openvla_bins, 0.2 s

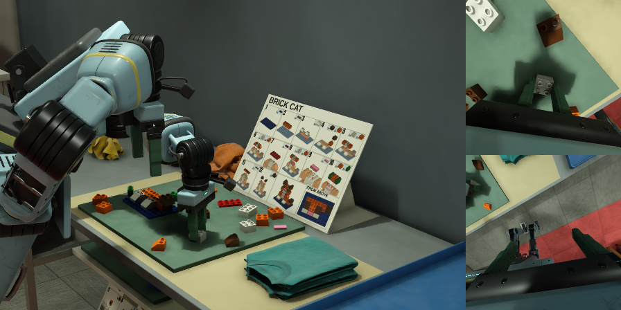R -166 10 1488, 1 95 31, 38 28 -88, 110. L -86 191 1914, 2 95 32, -42 29 -86, 31. Base. Camera 1613, -1 -95 -31

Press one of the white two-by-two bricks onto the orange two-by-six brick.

128 128 128 128 128 128 255 123 107 129 128 135 130 0 128 128 128
